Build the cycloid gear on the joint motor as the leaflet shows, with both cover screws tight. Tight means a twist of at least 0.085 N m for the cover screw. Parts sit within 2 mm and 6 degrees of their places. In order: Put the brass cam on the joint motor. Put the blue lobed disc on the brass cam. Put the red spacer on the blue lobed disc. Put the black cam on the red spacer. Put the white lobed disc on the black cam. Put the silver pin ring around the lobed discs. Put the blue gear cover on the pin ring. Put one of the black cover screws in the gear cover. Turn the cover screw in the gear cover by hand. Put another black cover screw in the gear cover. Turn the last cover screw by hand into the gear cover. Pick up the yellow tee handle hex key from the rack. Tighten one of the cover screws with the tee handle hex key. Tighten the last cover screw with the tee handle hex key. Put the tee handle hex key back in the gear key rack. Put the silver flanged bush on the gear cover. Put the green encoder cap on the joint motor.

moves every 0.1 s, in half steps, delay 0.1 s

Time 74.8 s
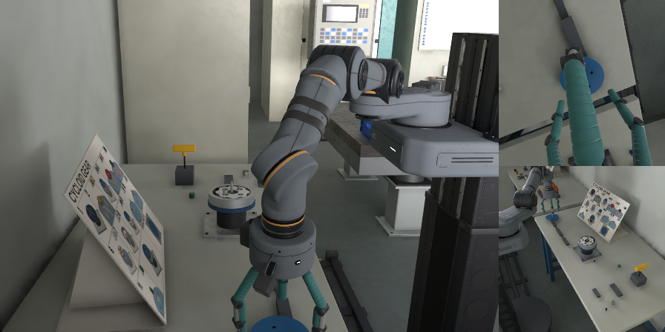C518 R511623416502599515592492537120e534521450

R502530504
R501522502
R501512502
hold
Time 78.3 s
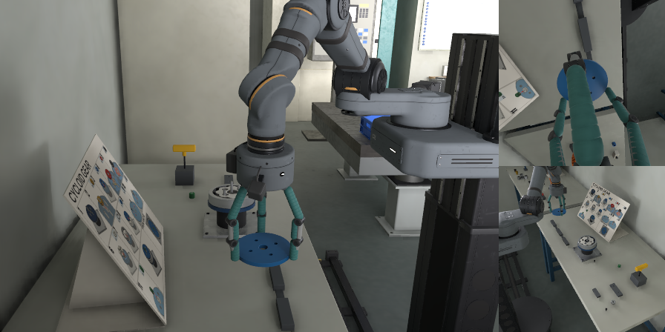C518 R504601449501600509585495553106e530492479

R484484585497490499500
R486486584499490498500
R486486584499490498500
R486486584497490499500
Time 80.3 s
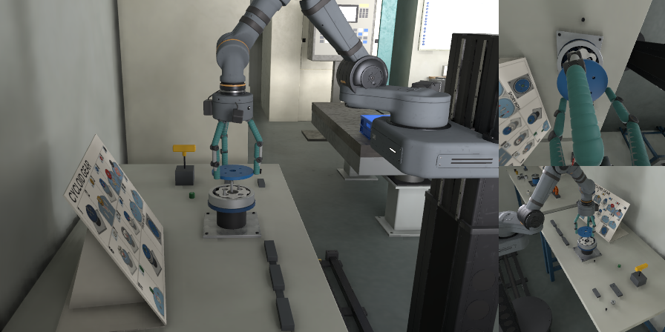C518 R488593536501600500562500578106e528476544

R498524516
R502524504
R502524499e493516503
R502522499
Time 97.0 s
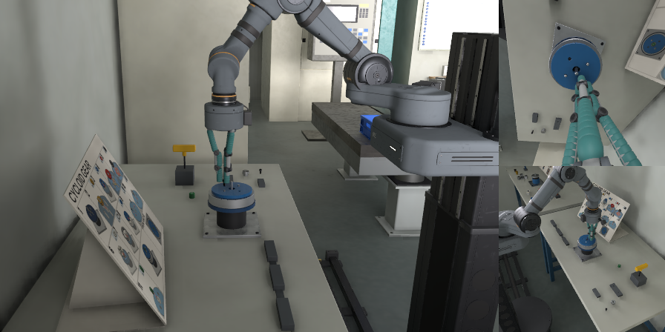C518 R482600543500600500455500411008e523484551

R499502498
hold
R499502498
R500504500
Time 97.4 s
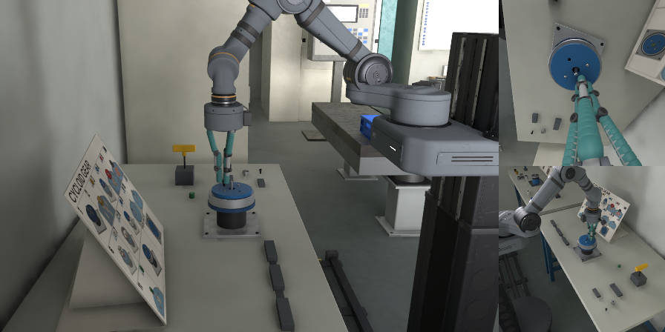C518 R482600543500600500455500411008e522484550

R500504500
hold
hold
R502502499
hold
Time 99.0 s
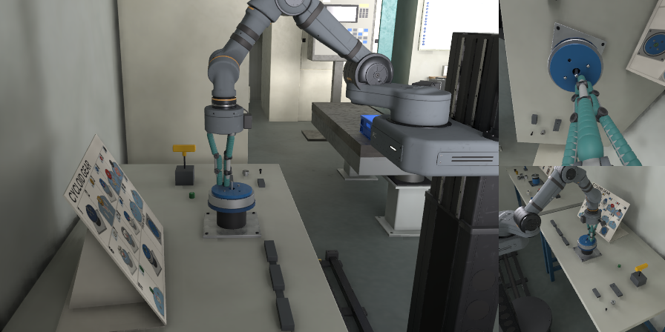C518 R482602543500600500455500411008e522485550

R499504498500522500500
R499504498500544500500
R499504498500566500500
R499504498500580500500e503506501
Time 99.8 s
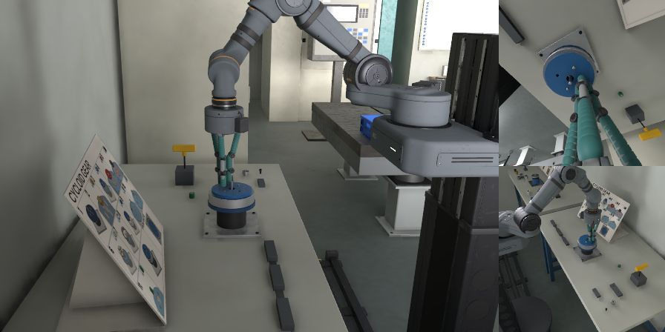C518 R482602543500600501404500474008e522486550

R499504498500534500500
hold
hold
hold
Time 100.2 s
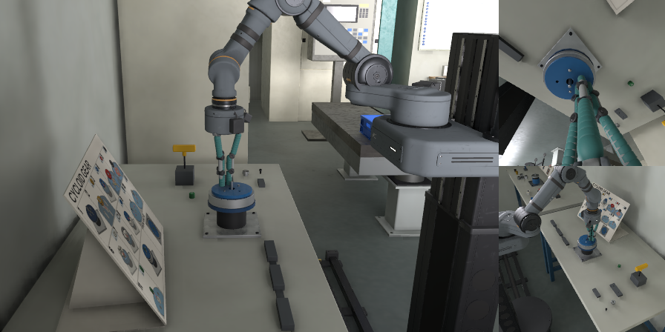C518 R482602543500600501400500494008e522485550

hold
R499504498499506498500
R499504498499528498500
R500504500498554501500
R500504500498576501500
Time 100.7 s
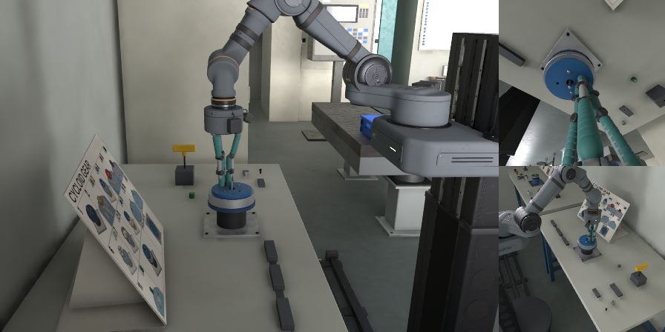C518 R482602543501600500400501508008e521485550

R500504500500592500500
R499504498500600500500
R499504498500602500500
R499504498500600500500e499504503
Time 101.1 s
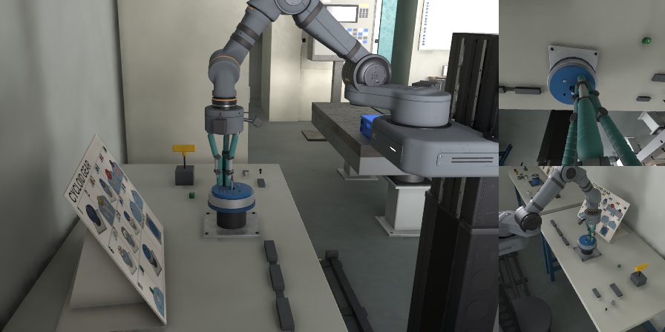C518 R482602543500600500427500569008e521485550

R499504498500600500500
R499504498498600501500
R499504498498600501500
R500504500500600500500
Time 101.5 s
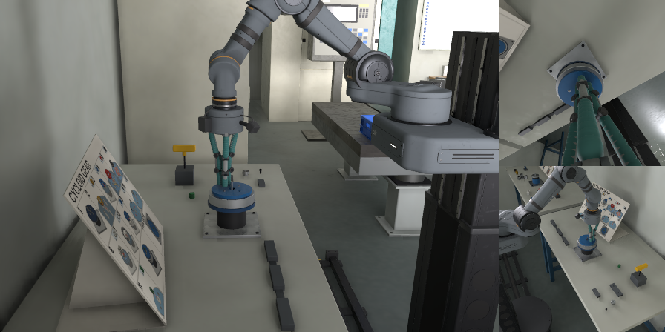C518 R482602543500600500483500599008e521485550

R500502500500600500500
R500502500500600500500
R500502500500600500500
R500502500500600500500
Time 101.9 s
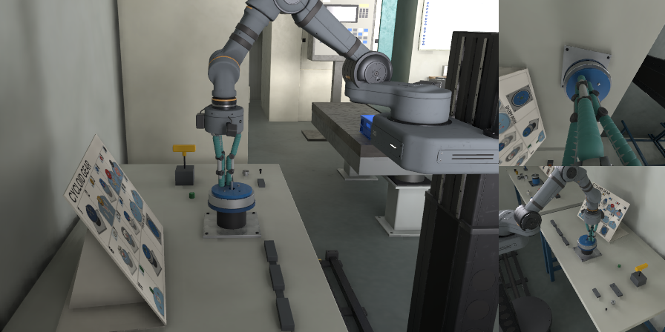C518 R482602543500600500562500578008e520484550

R500502500500600500500
R500502500500600500500
R500502500500600500500
R500502500500600500500
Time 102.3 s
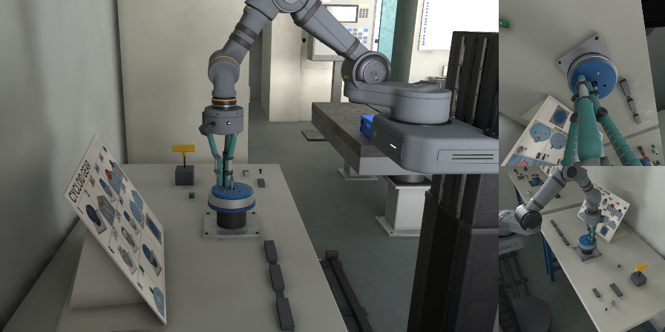C518 R482602543500600500599500516008e520484549

R499502498500600500500e502502499
R499502498500600500500
R499502498500598500500
R499502498500586500500
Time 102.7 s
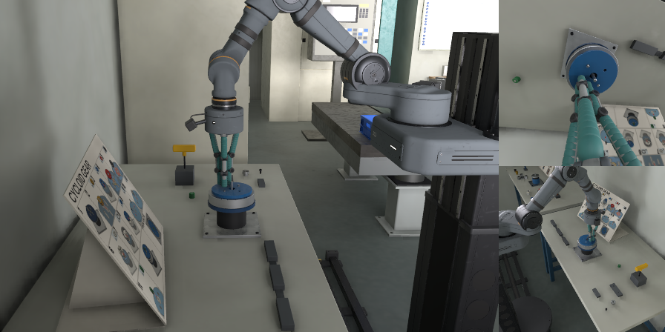C518 R482603543500600500583500445008e520484549

R499502498500568500500
R499502498500538500500
hold
hold
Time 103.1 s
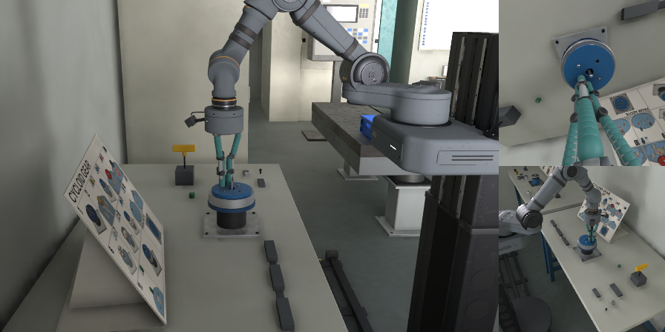C518 R482603543500600500554500416008e519483549

R499502498500500500514
R499502498500500500504
R499502498500494500500
R500500500500472500500
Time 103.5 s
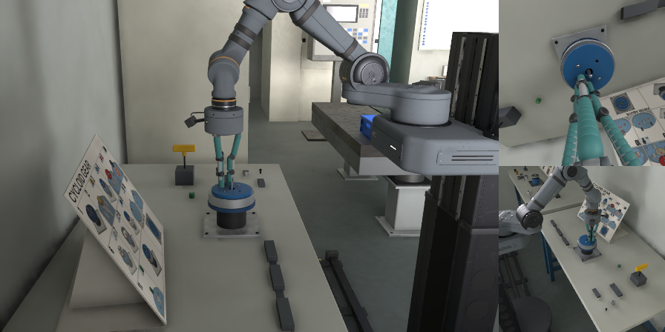C518 R482603543500600500554500416013e519483548

R501500502500446500500
R501500502500420500500
R500500500500406500500
R500500500500400500500
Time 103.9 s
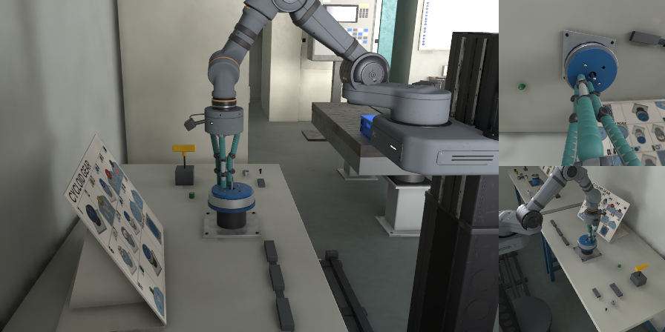C518 R482603543500600500586500449012e519483548

R501500502500398500500
R501500502497398499500
R500500500497398499500
R500500500500398500500e506506504
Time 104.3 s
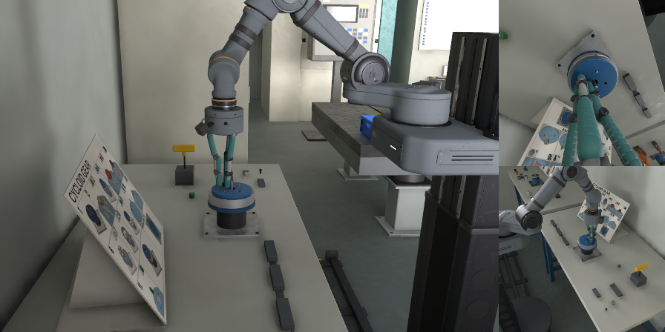C518 R482603543500600499598500521012e520484549

R499500498500398500500
R500500500500398500500
R500500500500398500500
R500500500500398500500
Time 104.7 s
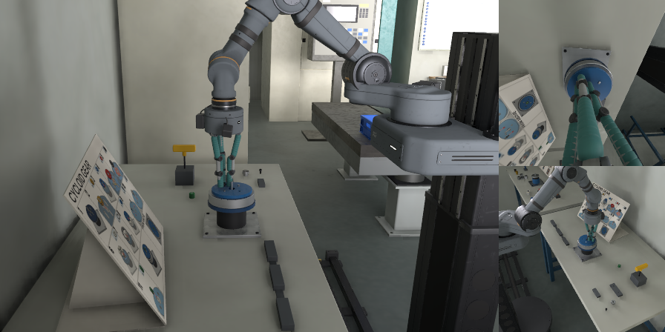C518 R482603543500600500556500583012e520485549

R500500500498398501500
R498500501498398501500
R498500501500400500500
R500500500500400500500
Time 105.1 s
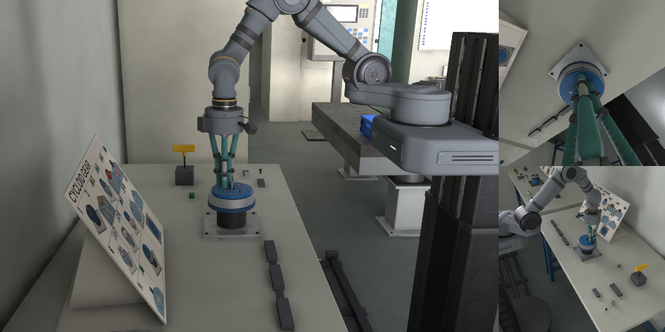C518 R482603543500600499484501599012e521485550

R500500500500398500500
R500500500500398500500
R500500500500398500500e505508502
R500502500500398500500
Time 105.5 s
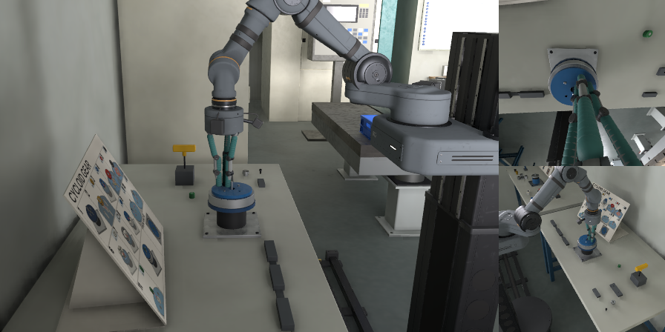C518 R482603543500600500421500561012e521485550

R500500500500398500500
R500498500500398500500
R502500499500398500500
R502500499500398500500
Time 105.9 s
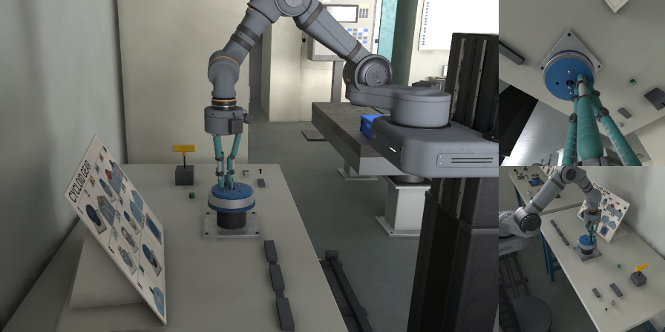C518 R482603543500600500401500490012e522486550

R500500500500398500500
R498500501500398500500
R498500501500402500500
R500500500500414500500
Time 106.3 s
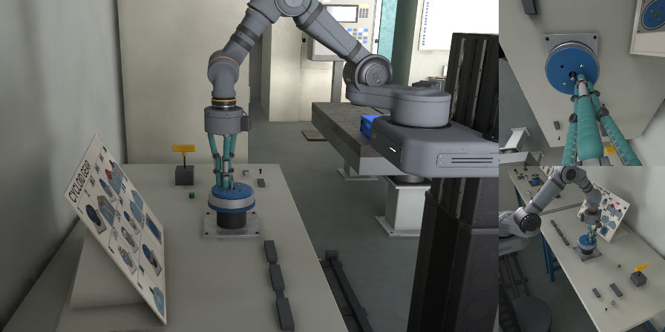C518 R482603543501600500435500424012e522486550

R500502500501430502500
R500502500501460502500
R500500500500486500500
hold
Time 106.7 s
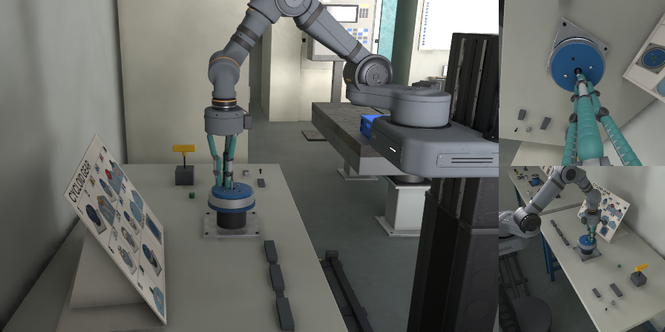C518 R482603543500600500471500404013e522486550

hold
hold
R500498500500500500494
hold
hold
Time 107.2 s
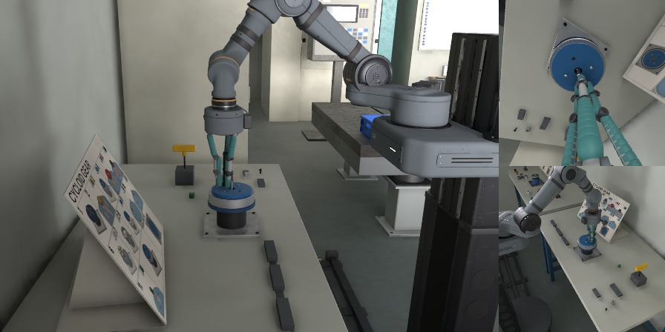C518 R482603543500600500471500404010e522486550

hold
hold
R499498498500500500497
R499498498500506500497
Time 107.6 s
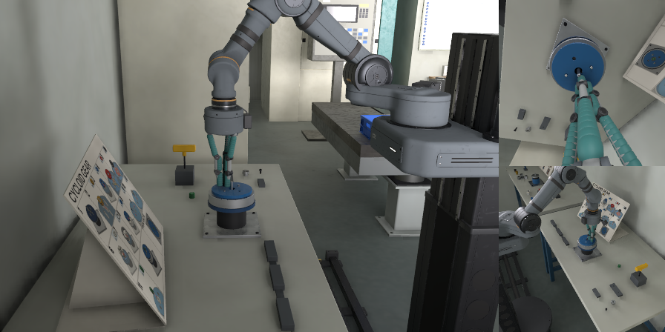C518 R482603543500600500471500404008e522486550

R499498498500528500500
R500498500500554500500
R500498500500578500500
R500498500500594500500
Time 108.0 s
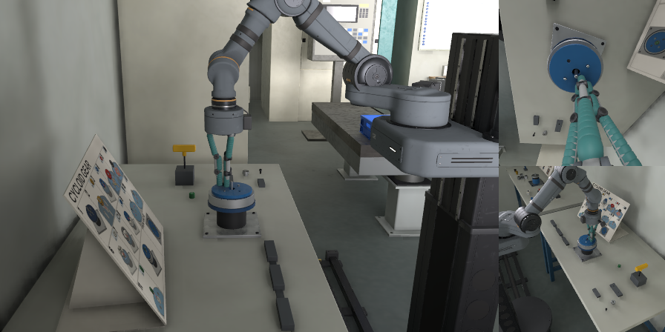C518 R482603543500600500446500416008e522486550

R500498500500600500500e503502503
R499498498500602500500
R499498498500602500500
R499498498500602500500
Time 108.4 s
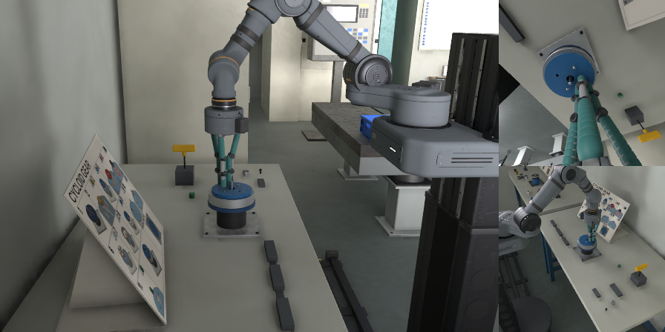C518 R482603543500600500403500475008e522486550

R499498498500602500500
R499498498500602500500
R499498498500602500500
R499498498500602500500
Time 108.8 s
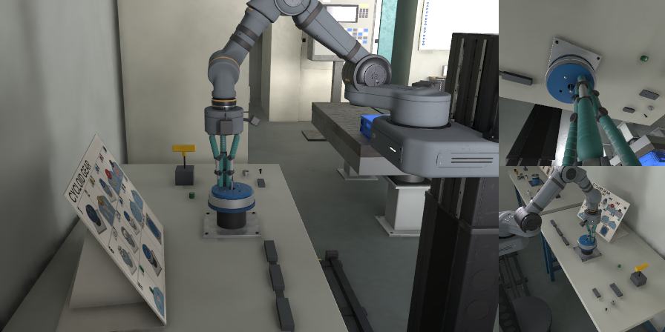C518 R482603543501600500412500548008e521485550

R499498498500602500500
R499498498500602500500e503500503
R499498498500602500500
R499498498500600500500
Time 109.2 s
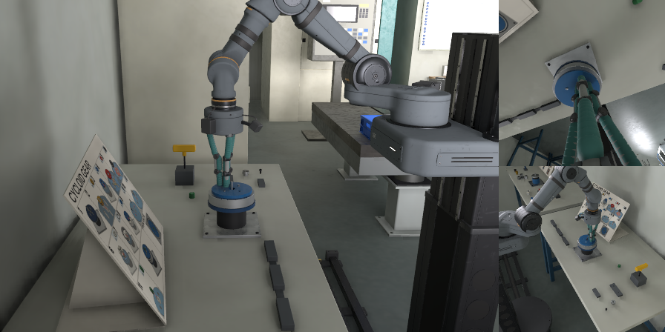C518 R482603543501600500469500595008e521485550

R499498498500602500500
R499498498500602500500
R499498498501602502500
R499498498501602502500
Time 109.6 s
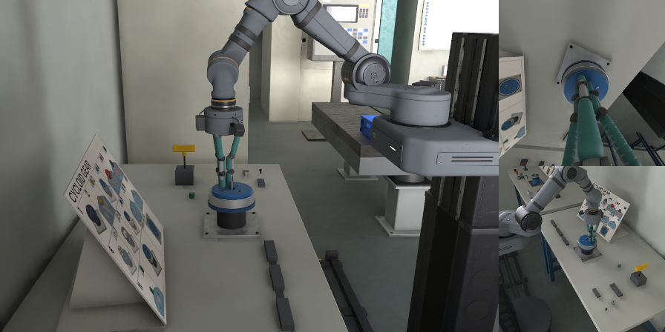C518 R482603543501600500543500590008e520485549

R499498498500602500500
R499498498498602501500
R499498498500600500500
R499498498500600500500e503500501
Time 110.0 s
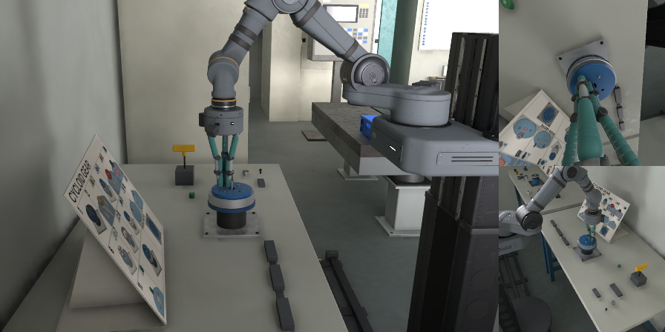C518 R482603543500600500593500536008e520484549

R499498498500602500500
R499498498501602502500
R499498498501602502500
R499498498500600500500
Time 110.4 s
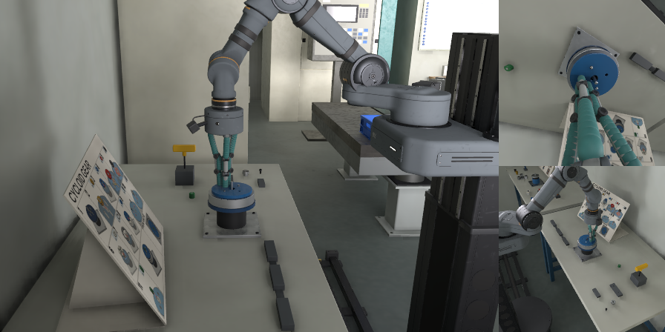C518 R482603543500600500593500463008e519484549

R499496498500588500500
R499496498500570500500
R499496498500540500500
hold
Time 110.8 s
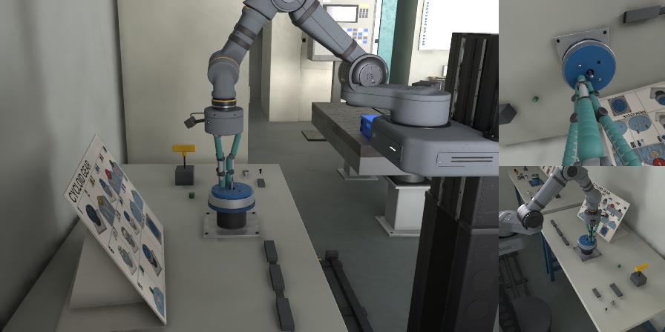C518 R482603543500600500556500417008e519483548

hold
hold
R499496498500498500504
hold
R500496500500484500500
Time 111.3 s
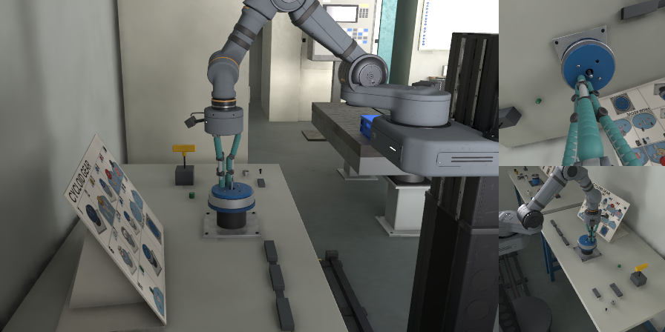C518 R482603543500600500554500416009e519483548

R501500502500458500500
R501502502500432500500
R500502500500412500500
R502500499500402500500e508506508
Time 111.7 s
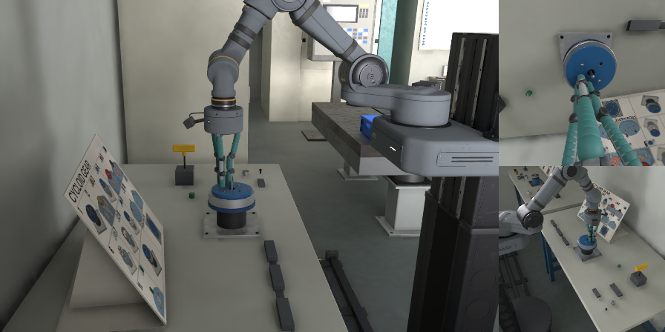C518 R482603543500600500576500434012e519483548

R502500499498400501500
R501500502498398501500
R501502502500398500500
R497500499500398500500
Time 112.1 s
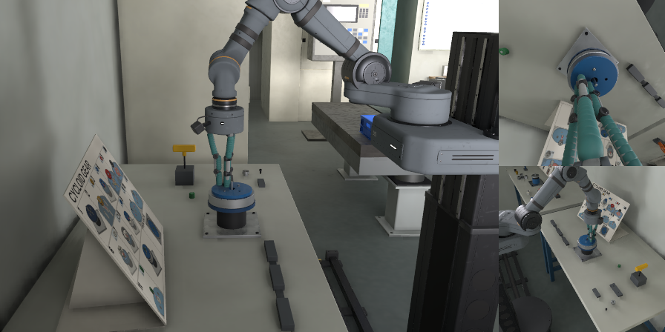C518 R482603543500600500600500502012e520484549

R500500500500398500500
R501500502500398500500
R503500501499398498500
R499500498499398498500
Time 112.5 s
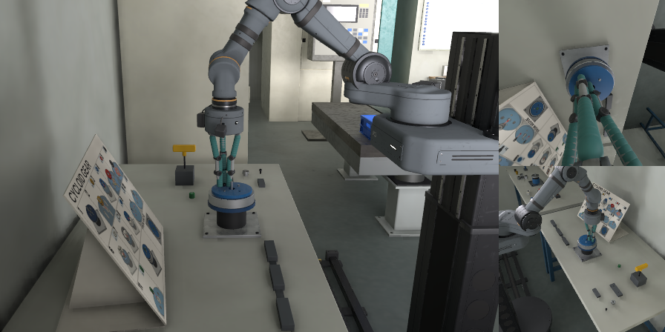C518 R482603543500600500571500571012e520484549

R499500498500400500500
R500500500500398500500
R501500502500398500500
R500500500500398500500e507506506
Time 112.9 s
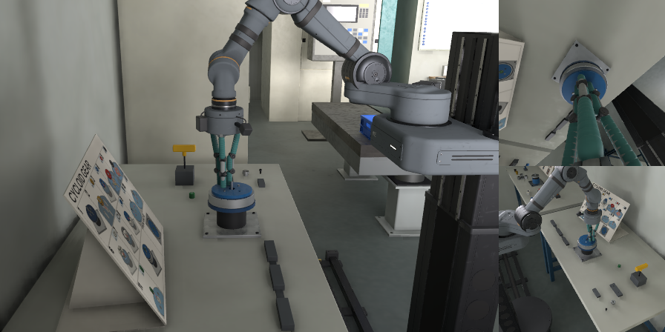C518 R482603543500600500503500600012e520484549

R500500500500398500500
R500500500500398500500
R500500500499400498500
R499500498499400498500
